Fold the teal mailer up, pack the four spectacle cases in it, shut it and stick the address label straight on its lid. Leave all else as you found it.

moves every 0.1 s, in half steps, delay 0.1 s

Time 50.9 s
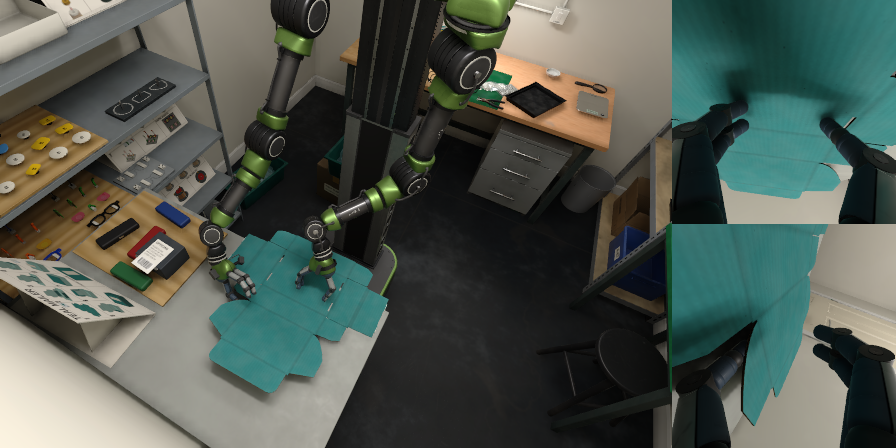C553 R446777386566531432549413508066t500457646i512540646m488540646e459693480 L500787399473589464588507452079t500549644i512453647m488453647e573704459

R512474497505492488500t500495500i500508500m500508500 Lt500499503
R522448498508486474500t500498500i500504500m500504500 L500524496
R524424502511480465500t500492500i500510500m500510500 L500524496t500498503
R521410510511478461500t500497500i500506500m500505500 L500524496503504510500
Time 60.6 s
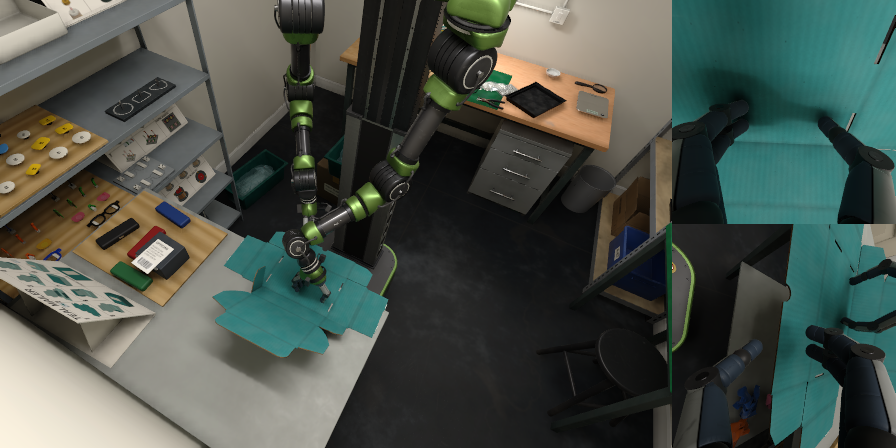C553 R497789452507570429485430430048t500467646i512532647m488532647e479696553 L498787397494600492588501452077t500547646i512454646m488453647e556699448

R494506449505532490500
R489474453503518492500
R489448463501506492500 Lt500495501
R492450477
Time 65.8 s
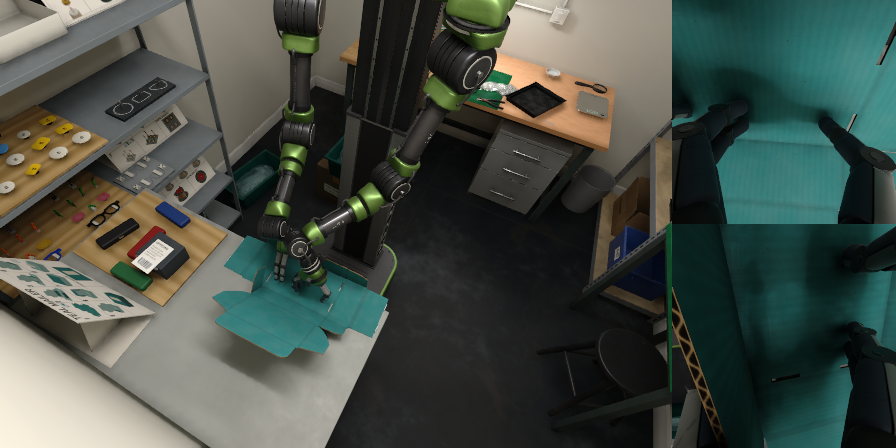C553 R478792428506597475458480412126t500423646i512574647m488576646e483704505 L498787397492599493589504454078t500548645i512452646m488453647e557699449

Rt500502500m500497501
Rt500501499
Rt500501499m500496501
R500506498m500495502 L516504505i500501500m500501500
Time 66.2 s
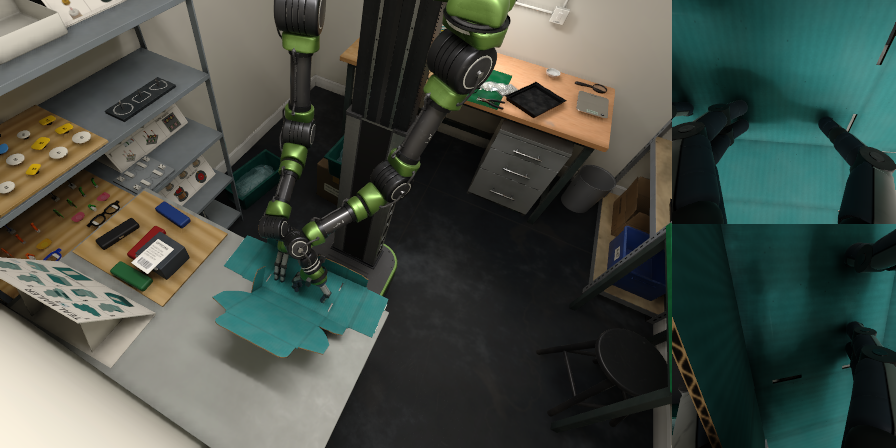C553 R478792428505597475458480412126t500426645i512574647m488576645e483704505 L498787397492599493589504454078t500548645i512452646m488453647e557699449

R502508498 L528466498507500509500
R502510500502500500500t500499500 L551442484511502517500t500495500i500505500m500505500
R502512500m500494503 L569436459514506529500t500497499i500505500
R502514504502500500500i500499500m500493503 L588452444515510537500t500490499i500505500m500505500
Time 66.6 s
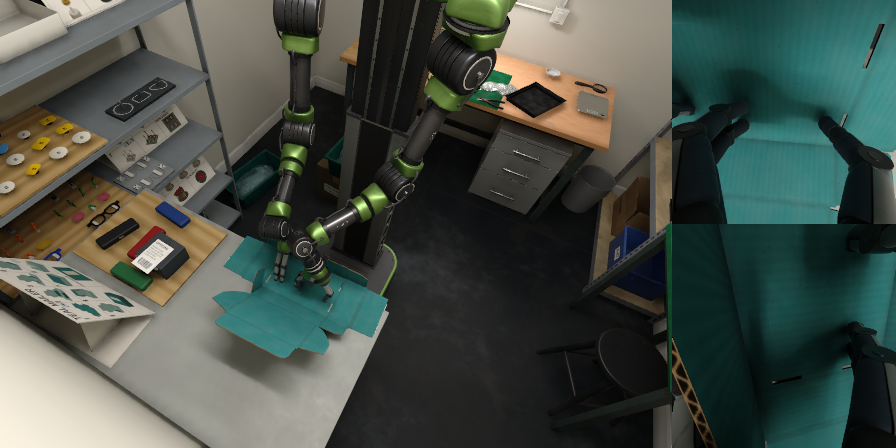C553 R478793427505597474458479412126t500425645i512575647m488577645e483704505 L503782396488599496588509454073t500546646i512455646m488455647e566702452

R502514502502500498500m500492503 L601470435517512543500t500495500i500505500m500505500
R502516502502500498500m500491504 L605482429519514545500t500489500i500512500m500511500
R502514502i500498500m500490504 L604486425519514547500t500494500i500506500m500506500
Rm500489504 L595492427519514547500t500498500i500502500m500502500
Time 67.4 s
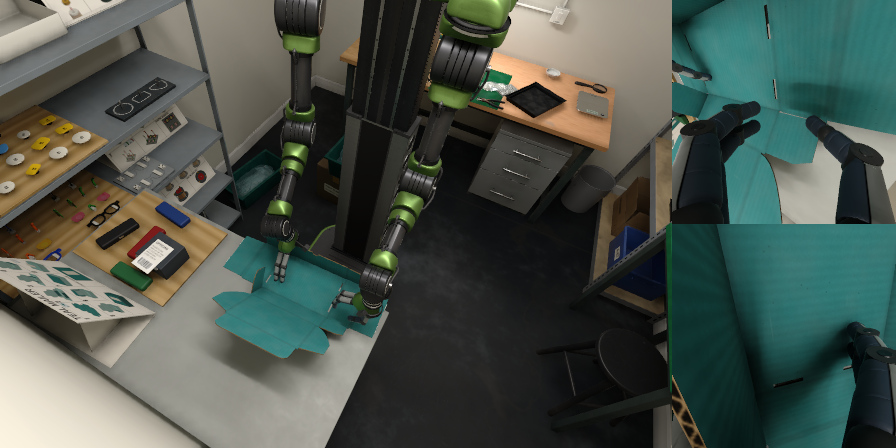C553 R478793427503596471458476413126t500425645i512575646m488578645e484704506 L529778373442578523562561450044t500531646i512469647m488469647e577703448

L509530432519512545500i500505500m500505500
Rm500485506 L496532438517512545500t500498500i500501500m500502500
Rm500485506 L484532449517510541500t500493498i500505499m500505499
Ri500497501m500484506 L466520474512506533500t500499500i500502500m500502500
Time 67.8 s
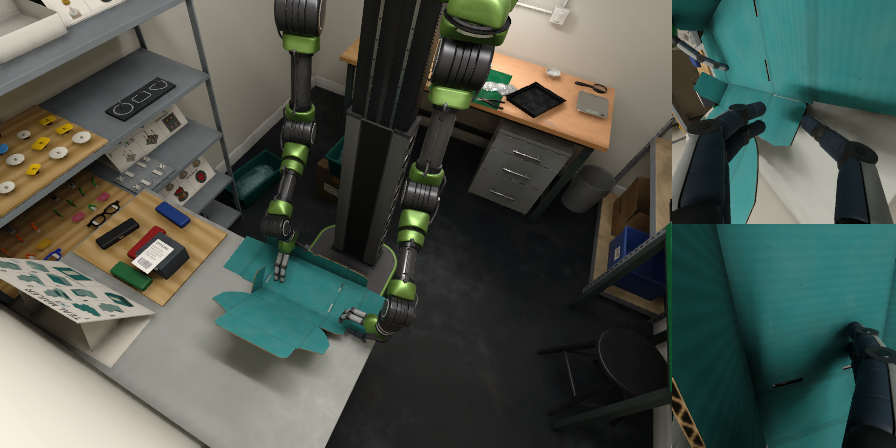C553 R478793427503596471458475413126t500425645i512574646m488577645e484704507 L528782364427558535541579454036t500526645i512473646m488473647e576697428

Ri500497502m500483506 L447502510509498519500t500497499i500503499m500503499
L445480542503488508500t500502501i500500501m500500501
Rm500482506 L461454565500476502500
L477444573494472494500t500502501
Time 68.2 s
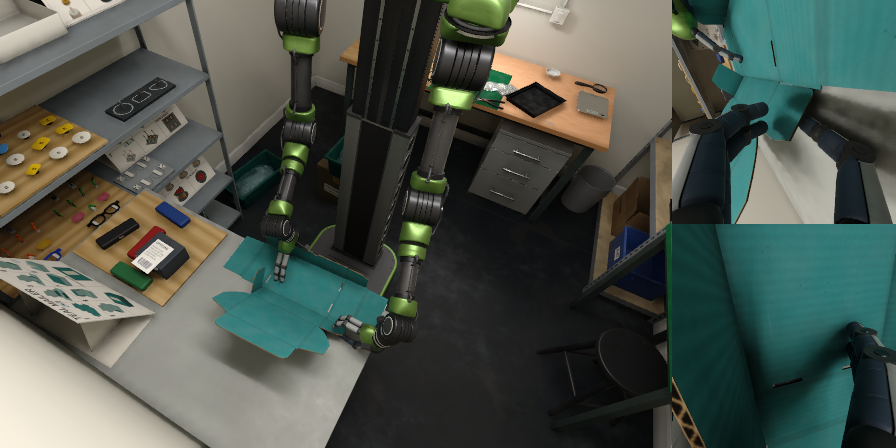C553 R478793427503596471458475413126t500425645i512574647m488577646e484704507 L521781367421551534536583458034t500526645i512474647m488474647e575698430

Rm500482506 L483448567489476479500
Rm500481506 L476458560486482469500
L466468558484488465500m500500499
Ri500498500m500480506 L450478561486490469500t500499499
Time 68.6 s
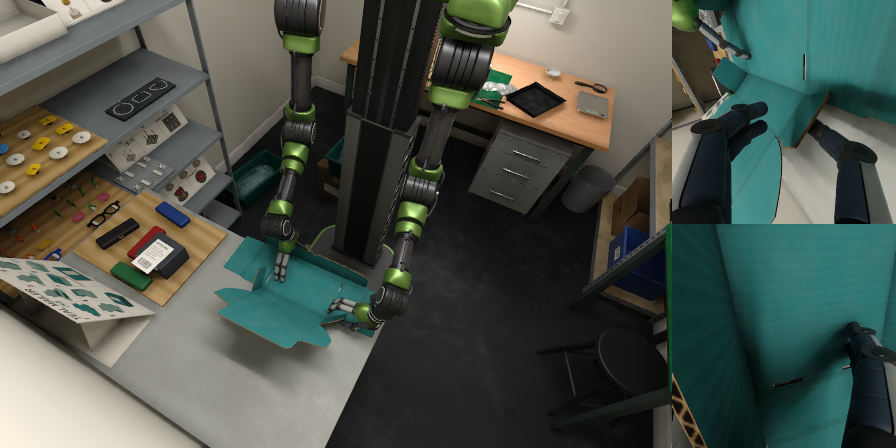C553 R478793427503596471458475413126t500425645i512574647m488576646e484704507 L518774376426563521551575458036t500528646i512474647m488474647e578703450

L431488565492494475500
Rm500480506 L414504558495496482500t500498499
L403522539499498484500
Rm500479506 L409534518499498488500t500498500
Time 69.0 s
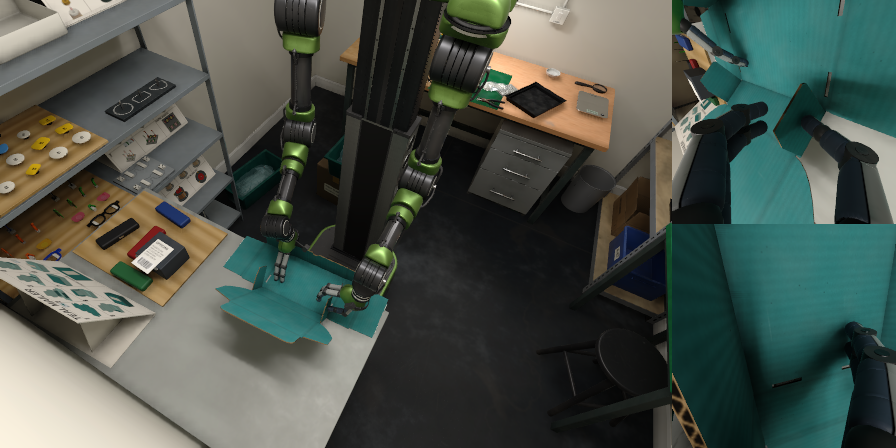C553 R478793427503596471458475413126t500425645i512573647m488576646e484704507 L508773384433572517561566456036t500528645i512474647m488474646e577704455

L424540499t500498500
Rm500479507 L466520496
L520478501500500502500
Ri500500501m500479507 L564436504500500506500
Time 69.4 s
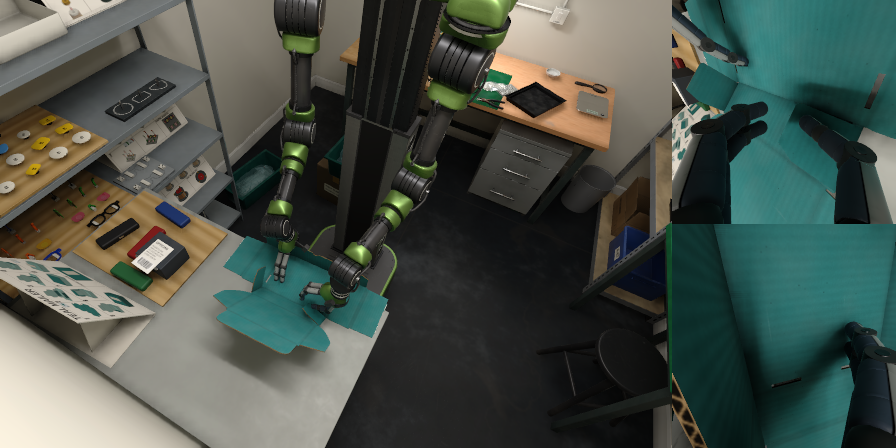C553 R478793427503596471458475413126t500425645i512573647m488575646e484704507 L499777385436575516564563457034t500525645i512474647m488474646e573703451

L588406498499502510500
Rm500478506 L579412494t500501500
Ri500499500 L553440494502502506500
Rm500477507
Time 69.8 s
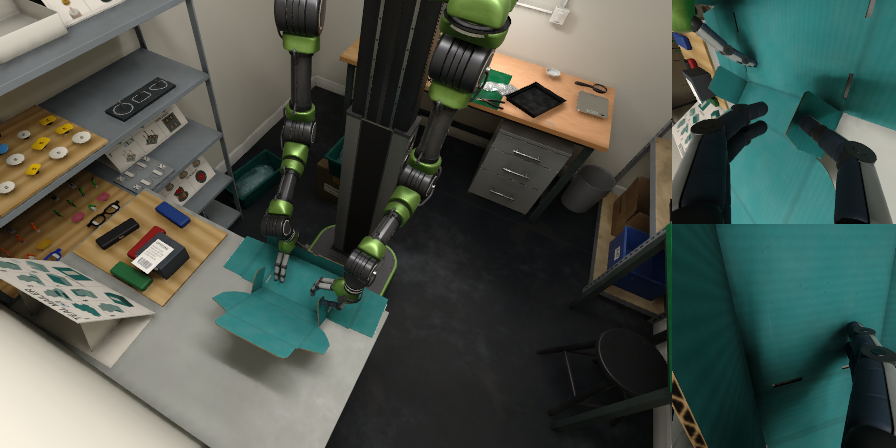C553 R478793427503596471458475413126t500425645i512574647m488576646e484704507 L510765385433573516561566456034t500526645i512474647m488474646e579704458

hold
Rm500477507 L502496500
hold
Rm500476507
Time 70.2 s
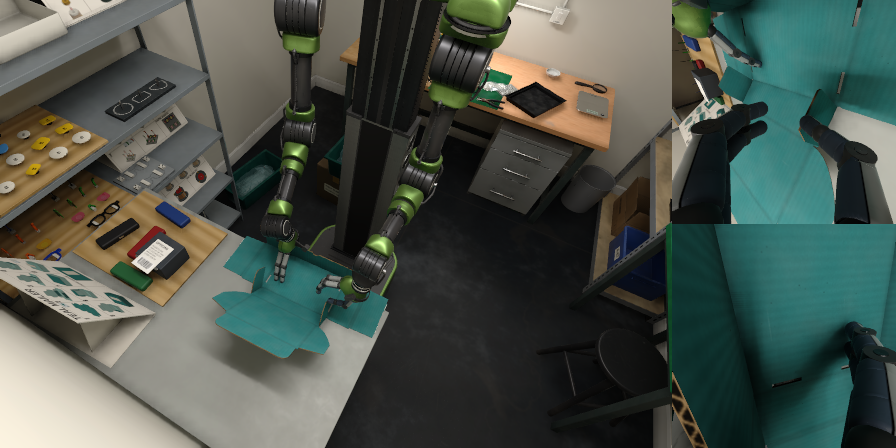C553 R478793427503596471458474413126t500425645i512573647m488575646e484704507 L512763384433572517561567457035t500526645i512474647m488474646e580704458

Ri500500499m500476506
L508500503t500505500i500496499m500496500
L541510515504496502500t500511500i500490499m500490500
Ri500501500m500476506 L582520532510490505500t500504500i500496499m500496500
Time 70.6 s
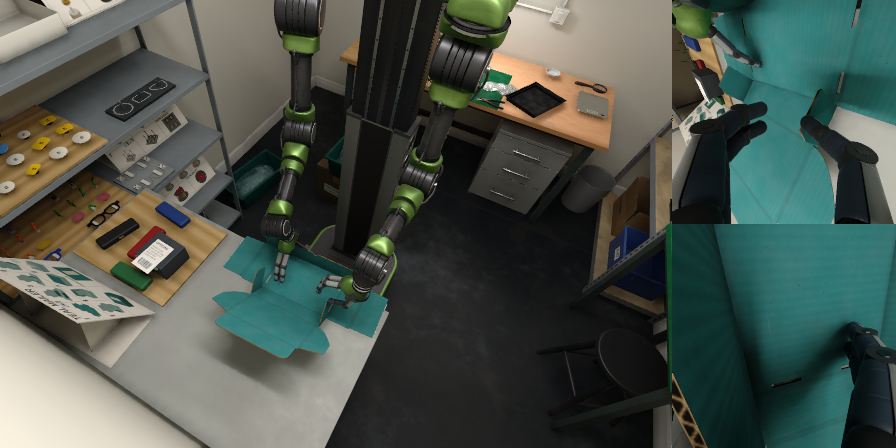C553 R478793427503596471458474413126t500425645i512573646m488574646e484704507 L514764385432572517561567458047t500533645i512469646m488469646e580704459

L615528546516486507500t500509500i500491500m500491500
L628530555517486509500t500504500i500496500m500496500
Rm500476507 L628532563521484514500t500512500i500488500m500488500
L621532575523484518500t500503500i500497500m500497500
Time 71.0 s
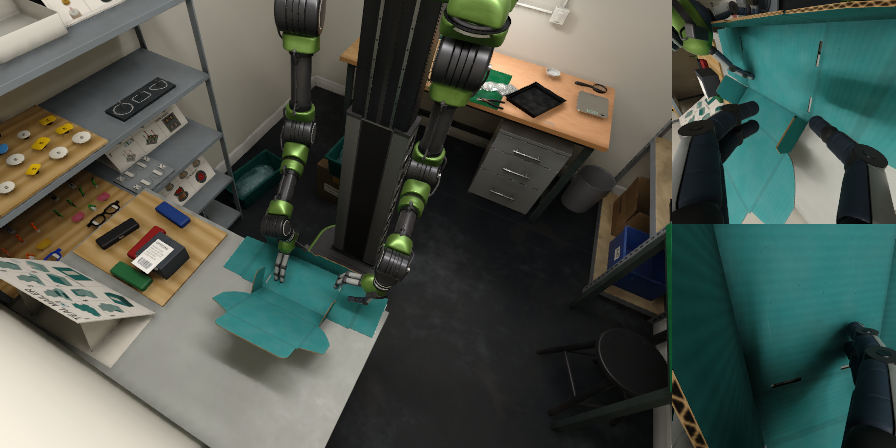C553 R478793427503596471458474413126t500425645i512574646m488575646e484704507 L532768392428567518560573468059t500539645i512463646m488463646e584704469

L610534588525484522500
Rm500475507 L595532599526484526500t500495500i500505500m500505500
L551526596522486524500t500497500i500502500m500502500
L504518581515490517500t500490499i500507499m500507499
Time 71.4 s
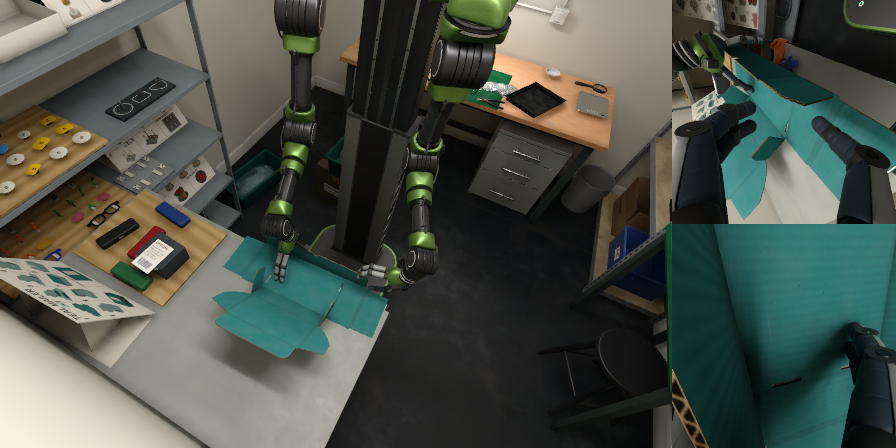C553 R478793427503596471458475413126t500425645i512574646m488575646e484704507 L547773408417553519551585485058t500538645i512463646m488463646e582703480

Rm500474507 L461510545502498506500t500498500i500502500m500502500
L437506510490506495500t500491499i500507500m500507500
L427506477481514487500t500499501i500502501m500502501
L427506459477522480500t500495500i500503500m500503500
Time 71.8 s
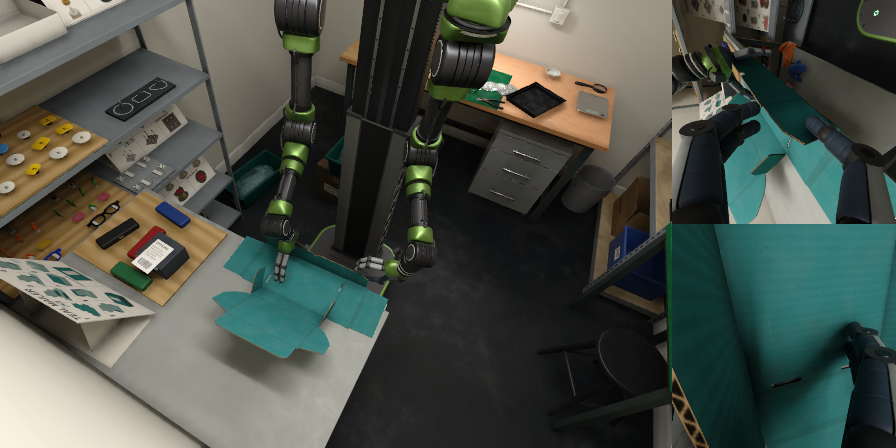C553 R478793427503596471458475413126t500425645i512574646m488575646e484704506 L540774410418555519552584482045t500531645i512468646m488468646e585702484

L421504454481526483500t500491498i500507499m500507499
L414502462489528485500t500500501i500501500m500501500
Rm500473507 L403496483497520490500
L397494509502512494500t500505501
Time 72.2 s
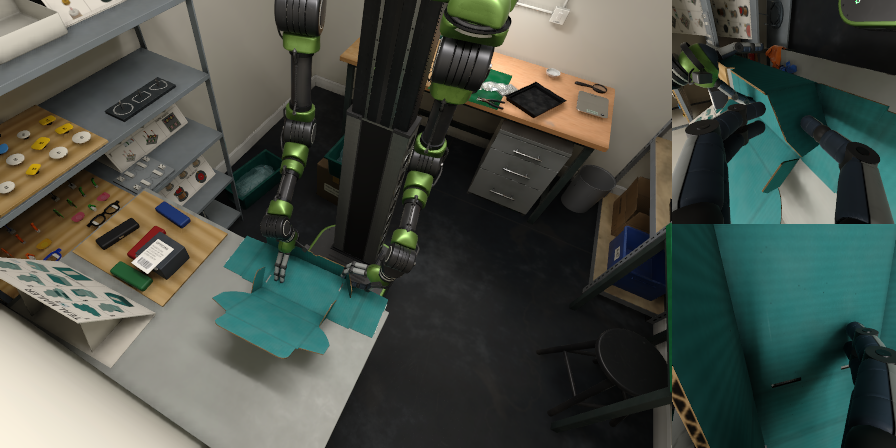C553 R478793427503596471458475413126t500425645i512574646m488575646e484704506 L527775405427563525555577468042t500530646i512471646m488471646e587703474

L405494541504506496500t500503500
L421496563506502496500t500502500
L447496570
L472496562
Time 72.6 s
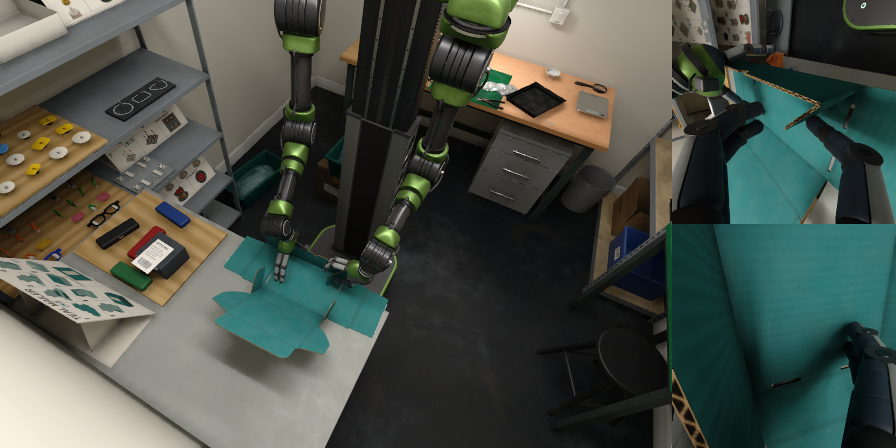C553 R478793427503596471458474413126t500425645i512574646m488575646e484704507 L514774412429565529557576468047t500534646i512470646m488470647e588704472

L497492514t500499500
L519484461500500502500t500498500
Rm500473507 L541464427498500504500
L554448424496500504500t500498499
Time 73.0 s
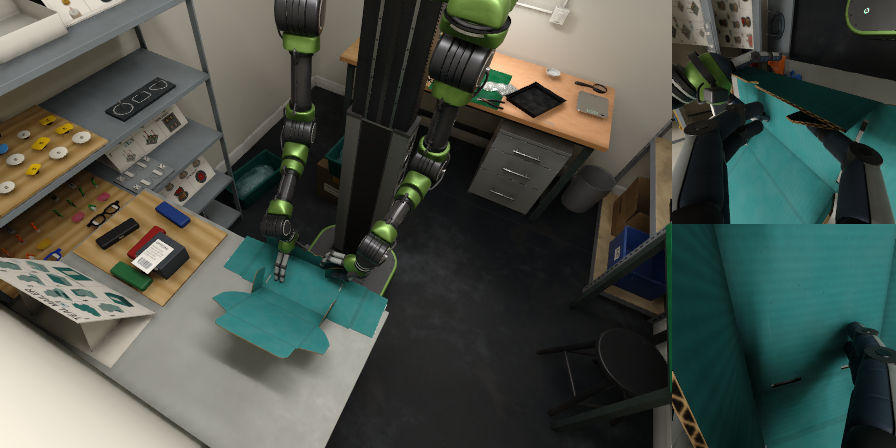C553 R478793427503596471458474413126t500425645i512574646m488575646e484704506 L515772411429564529556577469045t500533646i512470646m488470647e588704472

L546452447
Lt500499500
L513486491
Rm500472507
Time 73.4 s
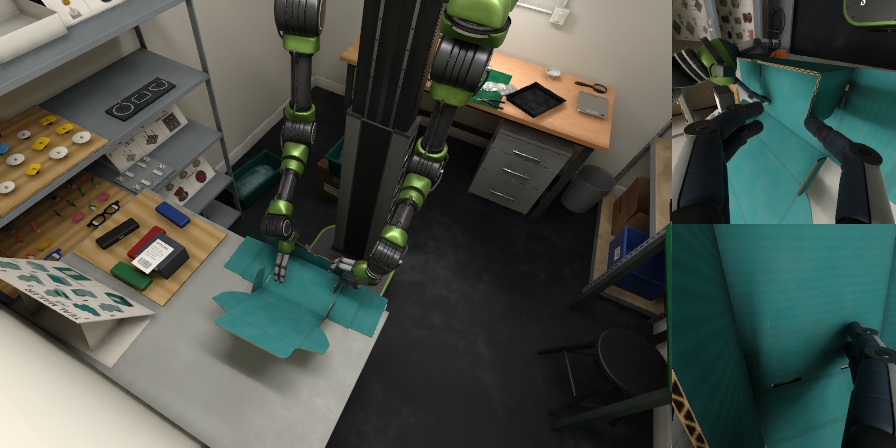C553 R478793427503596471458474413126t500425645i512574646m488574646e484704507 L521766404428564528555577467044t500531646i512470646m488470647e586704472

hold
hold
L543510491498500504500t500499500m500501500
L587522484497500508500m500501500
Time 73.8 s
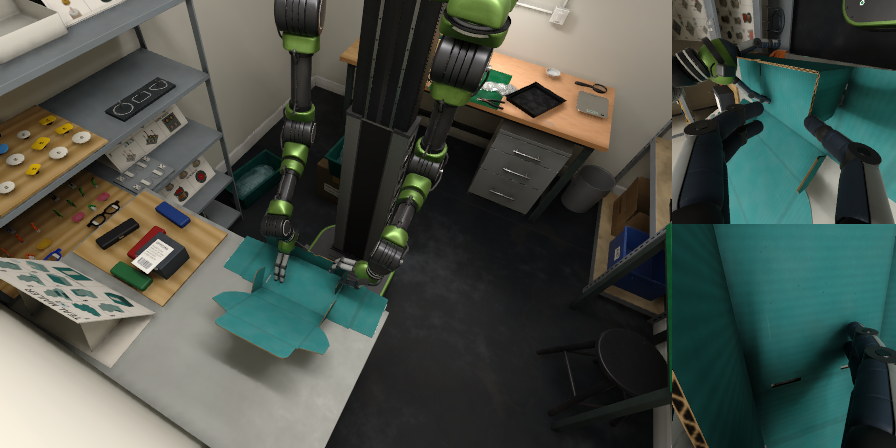C553 R478793427503596470458474413126t500425645i512574646m488574646e484704507 L522766403428563528555577467044t500531646i512470646m488470647e586704472

L624532477495502512500t500496499i500503500m500503500
L638536476495502514500t500498500
L642536476495502514500t500496499m500503499
L644536474495502514500t500499500i500503500m500502500
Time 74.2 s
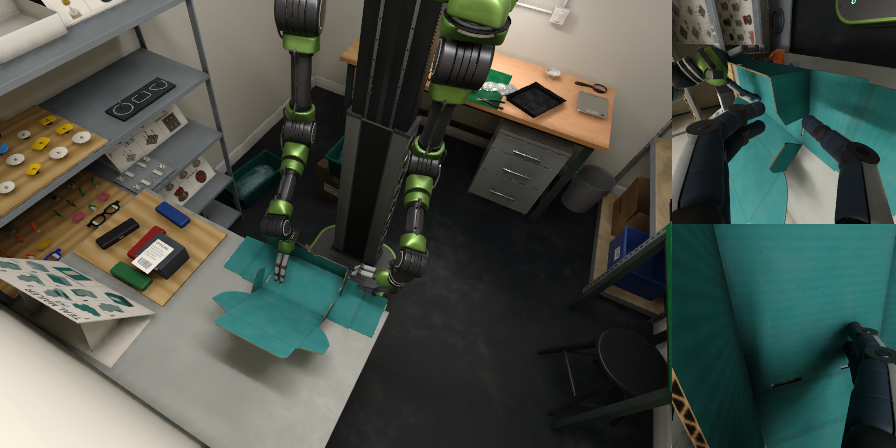C553 R478793427503596471458474413126t500425645i512574646m488574646e484704507 L545771399423558527548580465037t500527645i512472646m488473646e583704474

L644536474495502514500t500497500m500502500
L642538474495502514500t500499500
L624548477497502516500t500497500i500502500m500502500
L598560477499502516500t500501500i500501500m500501500
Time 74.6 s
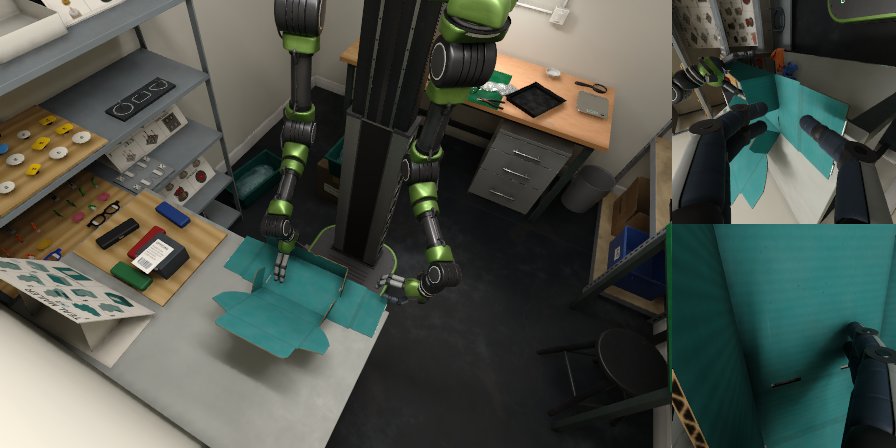C553 R478793427503596470458474413126t500425645i512574646m488574646e484704507 L564777395419552527542583463034t500526645i512474646m488474646e582704465

L549570483503504518500
L503570492505504516500
L462548505505504512500
L441516516
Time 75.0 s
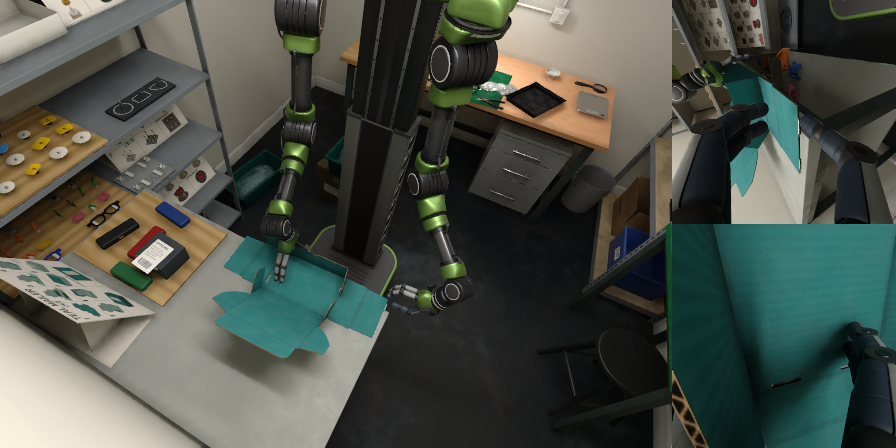C553 R478793427503596471458474413126t500425645i512574646m488574646e484704507 L568787393415543529532588464035t500527645i512475646m488475646e586704453

L445464518504502506500
L461420515505502508500
L469390512511502517500
Rm500472507 L469380514516504523500
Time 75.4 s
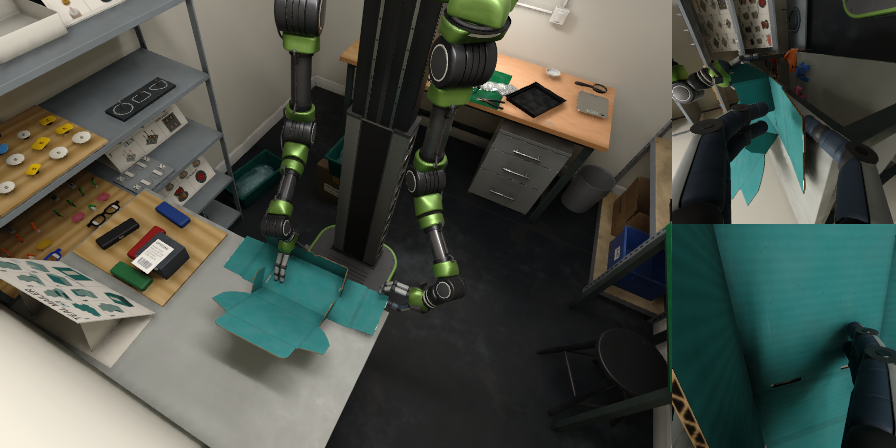C553 R478793427503595470458474413126t500425645i512574646m488574646e484704507 L561778395413539531528590466035t500528645i512475646m488475646e584704459

L459380517520506529500t500499500
L446386522524508534500
Rm500471508 L430396529524508536500t500498500
L416408532526508536500t500497500
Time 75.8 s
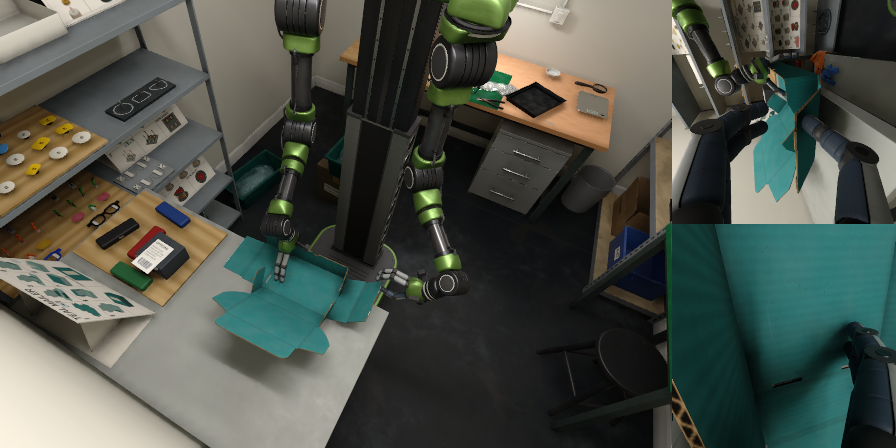C553 R478793427503595470458474413126t500425645i512574646m488574646e484704507 L553760398410521538513596477036t500528645i512475646m488475646e583704461

L400426531526508536500
Rm500471507 L392444526524506536500t500498500i500499500m500499500
L396476523522506532500t500499500
L412508520518504527500t500503500i500496500m500496500
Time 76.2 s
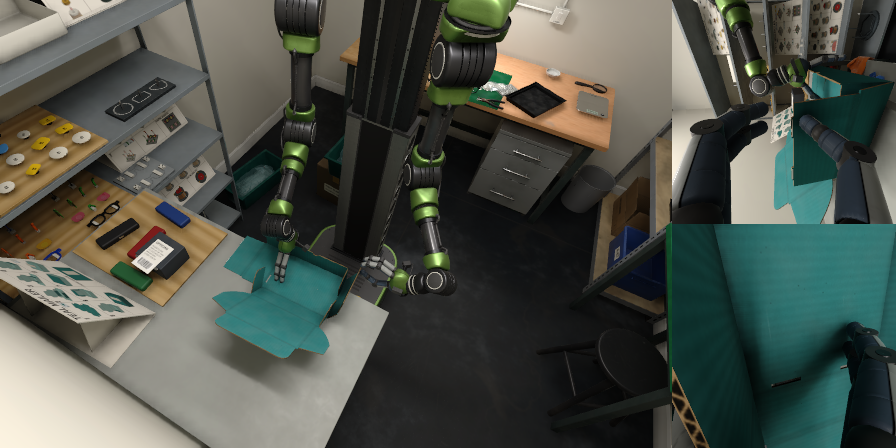C553 R478793427503595470458474413126t500425645i512574646m488574647e484704507 L537750403409499543494599489034t500526646i512474646m488474646e583704462

L443550510513502519500
L474582498t500505500i500497500m500497500
Rm500472506 L491594487500498500500t500506500i500497500m500497500
L495586484495498490500t500507500
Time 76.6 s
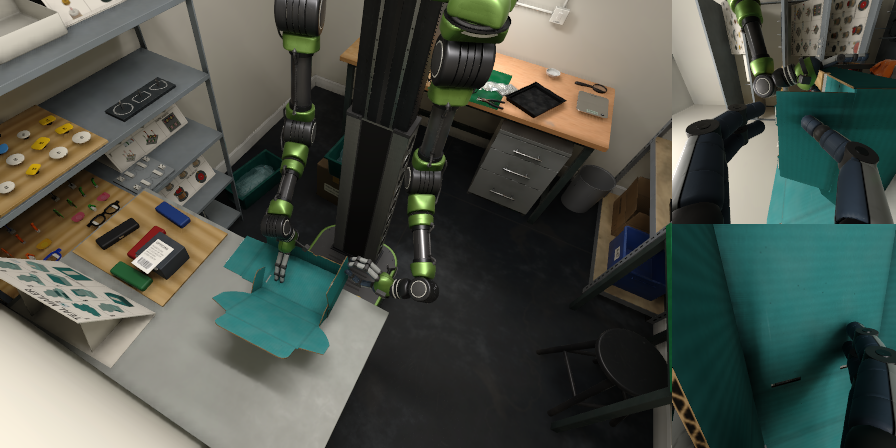C553 R478793427503595470458474413126t500425645i512574646m488574647e484704507 L530761403410490543486599495042t500529645i512470646m488470646e583704455

L489560481488496477500i500498500
L479534482480494467500t500507501i500498500m500498500
L473516482475494458500t500506501
Rt500500501 L473508486473494456500
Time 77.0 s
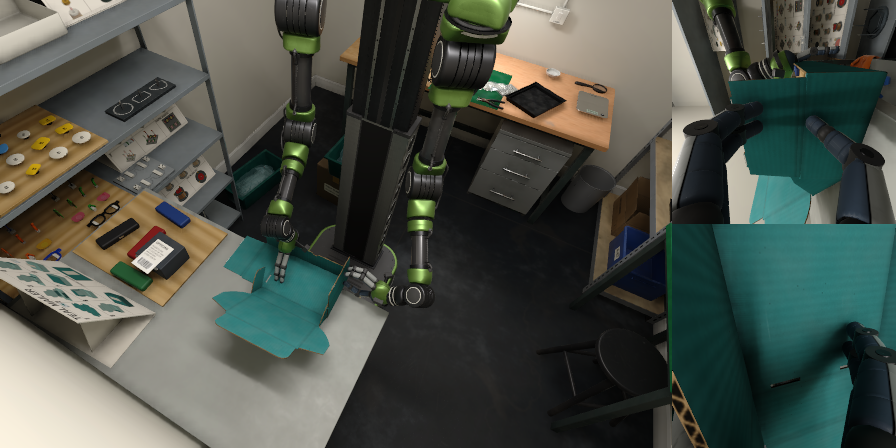C553 R478793426503595470458474413126t500425645i512574646m488573647e484704507 L528767400409506541500599487049t500535645i512468646m488469646e582704455

L474508492475494454500
Rm500473506 L478510500477492454500t500498500i500501500m500501500
L482508505477492454500t500494499i500504500m500504500
L485508507477490452500t500488498i500510499m500508499
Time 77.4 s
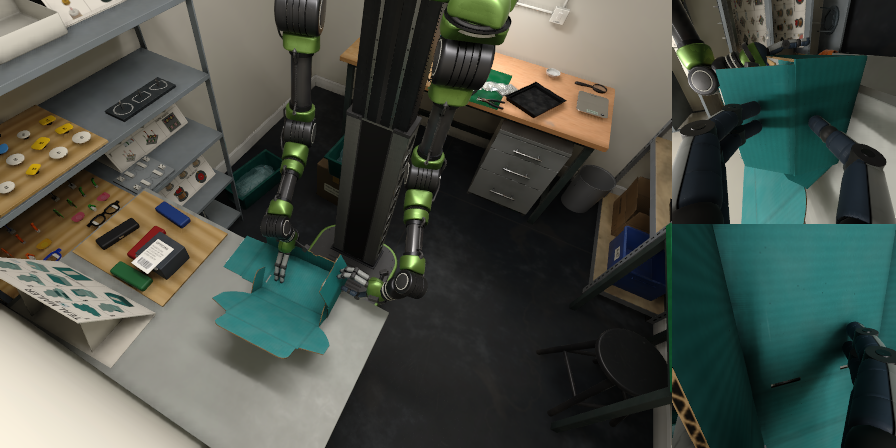C553 R478793427503595470458474413126t500425646i512574646m488574647e484704507 L525770400414536535527592473048t500533645i512466647m488470646e583704463

L485506509477492452500t500481495i500517497m500514497
L487504509479492454500t500481494i500520495m500515496
Rt500500499 L489502507484494467500t500488497i500513497m500507498
L492502505t500496500i500509499m500502500
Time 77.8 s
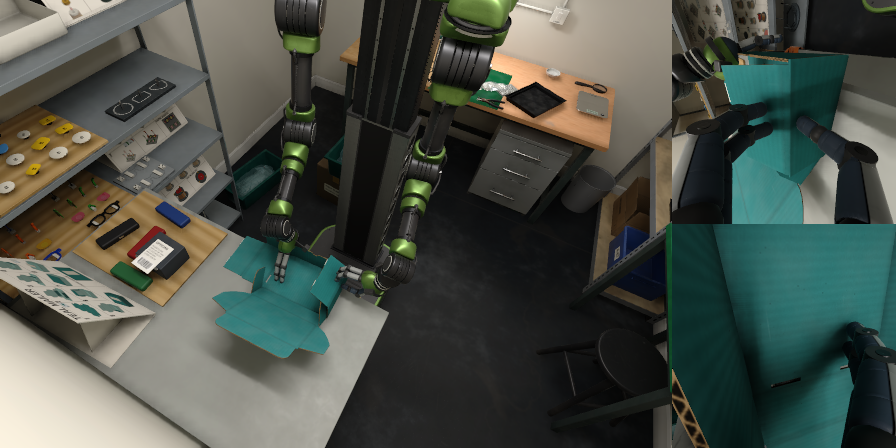C553 R478793427503595470458474413126t500425646i512574646m488574647e484704507 L524771400423557527548581465023t500520642i512476645m488483643e585704470

Lt500503502i500503501m500495502
Rm500473506 Lt500504502i500502501
Lt500505502i500501501m500495502
Li500500501
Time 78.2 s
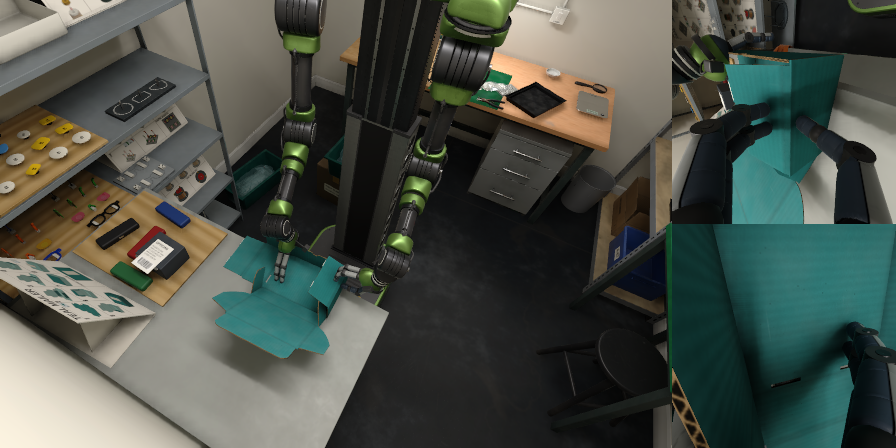C553 R478793427503595470458474413126t500425645i512574646m488574646e484704506 L524771400424559527549580465029t500524644i512477645m488478645e585704471

Lt500504501i500499501m500497501
Rt500500501m500474507
R503512508 Lt500503501i500498501m500498500
R503504512508500495500
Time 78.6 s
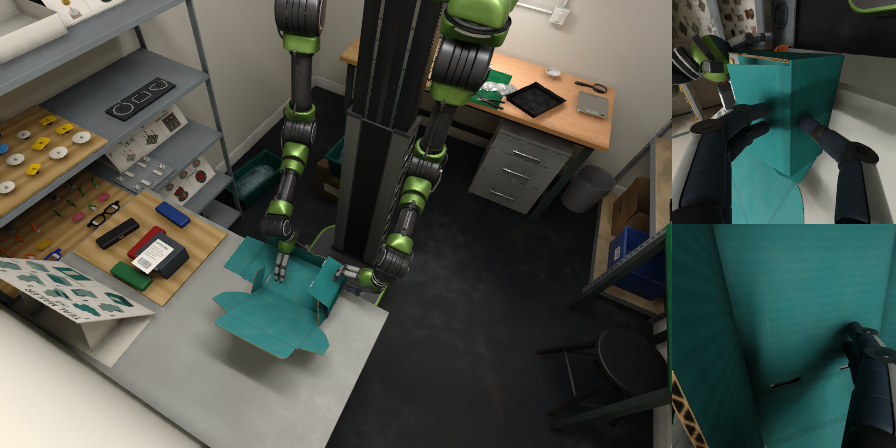C553 R478793427503596471458474413126t500425646i512574646m488574646e484704507 L523771400424559527549580465034t500527645i512476645m488476646e585704471

R505494514506500496500
R507484519 Lt500501500i500498501m500499500
R507472521502498498500
R506450523498498500500m500481504 Lt500501500
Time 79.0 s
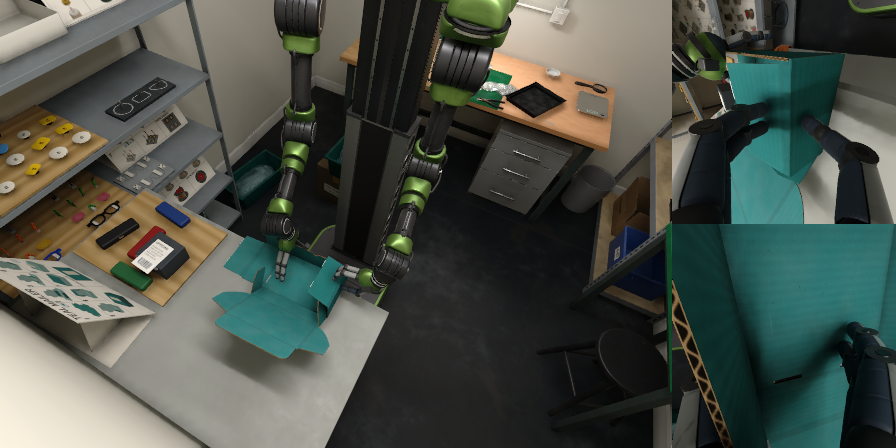C553 R479790428503596471458475413124t500425646i512574646m488557652e484704509 L523771400424559527549580465036t500528645i512474646m488475646e585704471

R504424524494500502500m500489502
R496402524486500499500m500508498 Lt500502500i500497500m500495500
R488392523478500496500m500520495 Li500497500
R477392520471500490500m500521494
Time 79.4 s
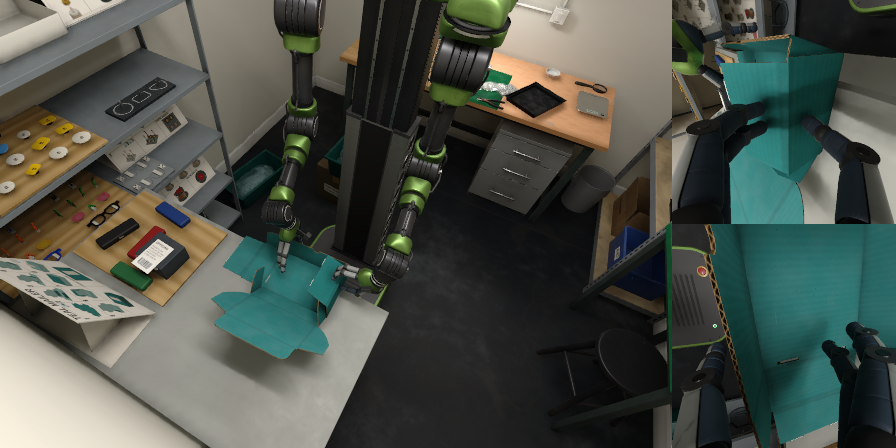C553 R479778431503594465458470414125t500425646i512574646m488559651e486704519 L523771400424559527549580465042t500530645i512469646m488472646e585704471

R467396516463500487500m500515495
R461400513457500483500
R461408511457500483500 Li500502500
R471432508469500488500
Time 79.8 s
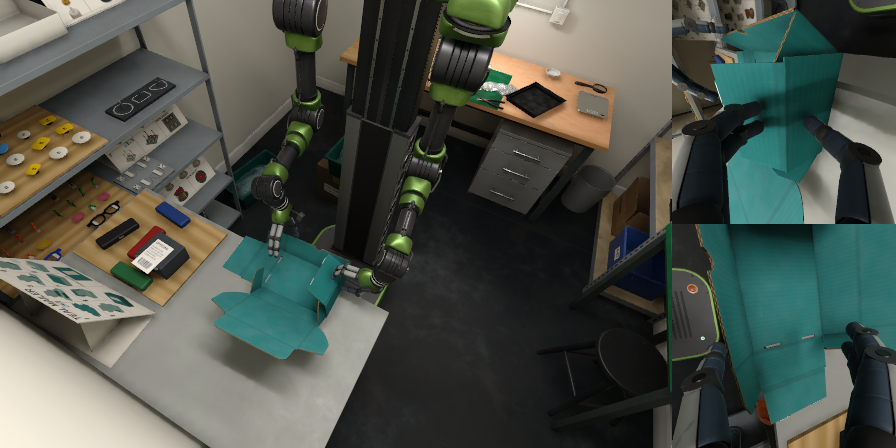C553 R473762433510584447455456422126t500425646i512574646m488573647e491703529 L523771400424559527549580465044t500530645i512468647m488470646e585704471

R484460505 Li500503500
R494482502492500497500
Li500504500
hold
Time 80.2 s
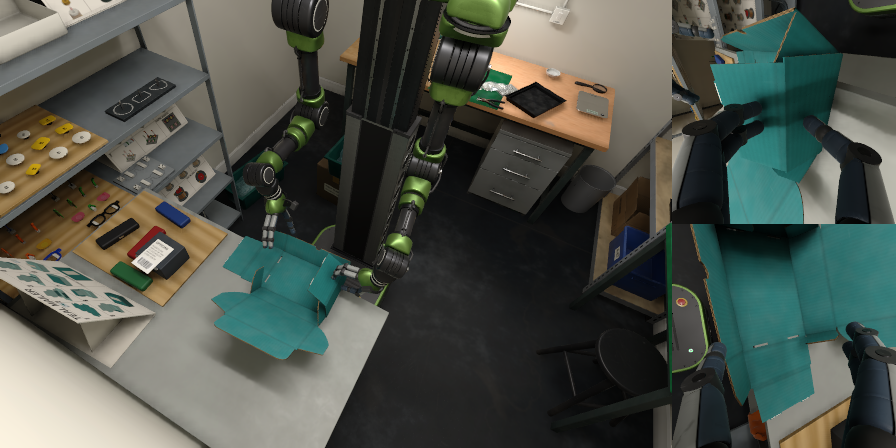C553 R471757433513579440454452426126t500425646i512574646m488574646e493703531 L523771400424559526549580465044t500530645i512468647m488470646e585704471

R500500502 Li500505500
R496500500498500502500t500504499i500495500m500495500
R475498482490488503500t500505499i500494500 Li500506500
R449496460481476509500t500508499i500495500m500495500
R426494443473466512500t500505500i500495500m500495500 Li500506499
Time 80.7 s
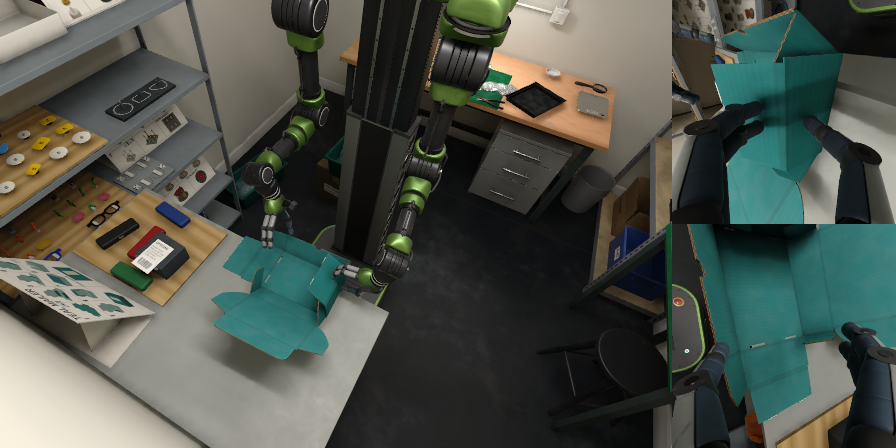C553 R467756430515576437460446426119t500432645i512568647m488568647e492703529 L523771401424559526549580465043t500530645i512469647m488470646e585704471

R416494436469462514500t500508500i500491500m500491500 Li500506499
R414494434467462514500t500505500i500495500m500494500
R416496436467460514500t500505500i500495500m500496500
R422498440469460514500t500505500i500495500m500496500
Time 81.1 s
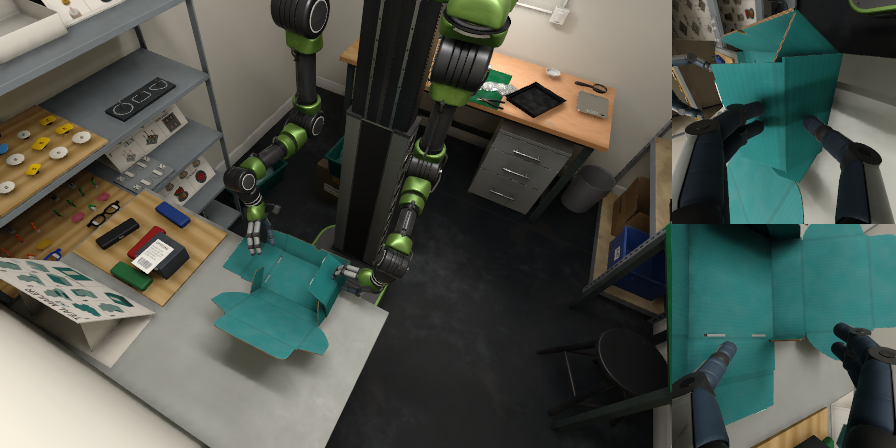C553 R454755419525565428480431430105t500438646i512560647m488560647e487704518 L523771400424559527549580465043t500530645i512470647m488470646e585704471

R430502445469460514500t500505500m500495500
R439506452469460514500t500505500i500496500 Li500505499
R447508456467460514500t500504500i500497500m500497500
R453512459467460514500t500501500i500499500m500499500 Li500505499
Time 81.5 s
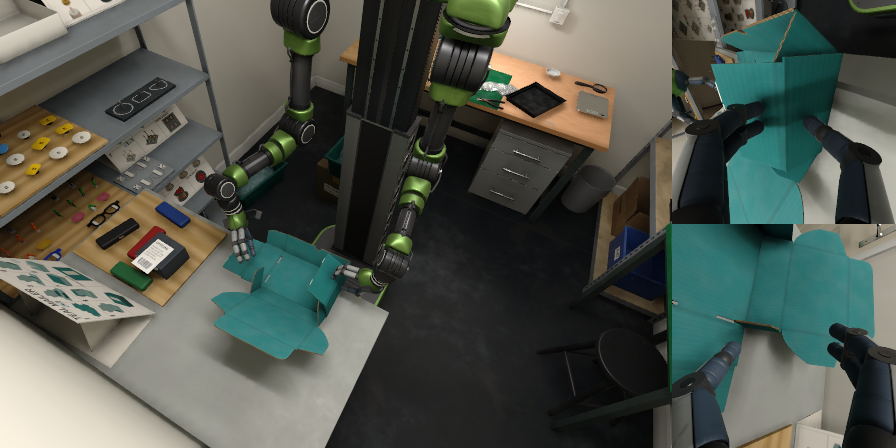C553 R445756412535556425498421439095t500444645i512556647m488556647e480704509 L523771400424559527549580465043t500530645i512471647m488470646e585704471

R459514461469460514500t500497500i500502500m500502500
R460516463469460514500
R464516465469460514500t500496500i500504500m500504500
R464516465469460514500
